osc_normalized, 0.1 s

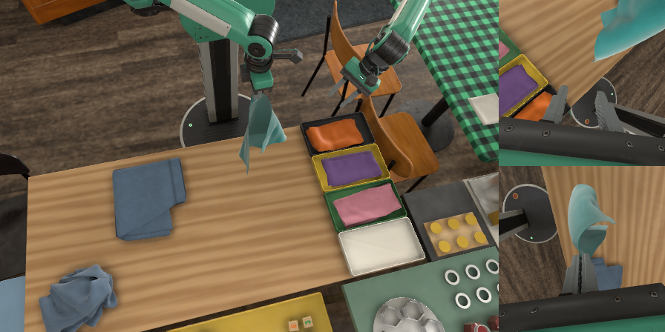R 505 -3 518, 0 0 -100, 100 -1 0, 2. L 513 266 421, 6 -51 -86, -75 -59 30, 40. Base. Camera 1044 -190 1293, -39 13 -91, 25 97 3

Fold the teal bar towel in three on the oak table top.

[0.000, 0.000, 0.000, 0.000, 0.000, 0.000, 0.95, -0.001, -0.010, -0.040, -0.057, -0.057, -0.081, 0.27, 0.000, 0.000, 0.000]
